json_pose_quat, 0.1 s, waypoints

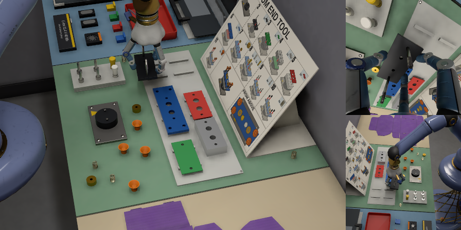R 556 176 77, 1 0 -100, 99 -16 1, 61, tips 0 -45 147, 30 20 145, -30 20 146. Base. Camera 231 -1067 1092, 22 69 -69, 95 -30 0
{"arm": {"position": [0.556, 0.176, 0.077], "rotation": [0.003, 0.760, 0.650, 0.004], "gripper": 0.061, "thumb": [0.000, -0.045, 0.147], "index": [0.030, 0.020, 0.145], "middle": [-0.030, 0.020, 0.146]}, "base": [0.000, 0.000, 0.000]}

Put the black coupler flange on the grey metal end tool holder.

{"arm": {"position": [0.516, 0.142, 0.078], "rotation": [-0.002, 0.775, 0.632, 0.001], "gripper": 0.046, "thumb": [0.000, -0.025, 0.142], "index": [0.022, 0.009, 0.142], "middle": [-0.022, 0.007, 0.142]}}
